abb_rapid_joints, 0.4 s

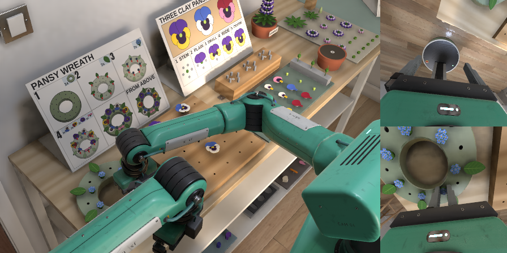R joints 66 31 -74 97 -110 95 -100, 588 -124 43, 0 1 -100, -30 -95 -1, 17. L joints 93 21 -78 128 -80 99 -72, 359 22 232, -1 0 -100, 0 -100 0, 110. Torso joints 580. Base. Camera 144 382 1019, 34 -60 -72, -85 -53 4
T_ROB_R: MoveAbsJ [66.2,31.4,-73.6,97.4,-109.8,95.2,-100.3], vmax, fine, tool0;
T_ROB_R: g_MoveTo 17.3;
T_ROB_L: MoveAbsJ [92.6,21.0,-77.9,128.0,-79.7,98.8,-72.0], vmax, fine, tool0;
T_ROB_L: g_MoveTo 110.0;
Set_torso [580.2];
Set_base [0.0,0.0,0.0];

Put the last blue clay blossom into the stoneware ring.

T_ROB_R: MoveAbsJ [66.0,31.5,-73.7,97.4,-109.9,95.0,-100.4], vmax, fine, tool0;
T_ROB_R: g_MoveTo 32.3;
Set_base [0.0,0.1,0.0];
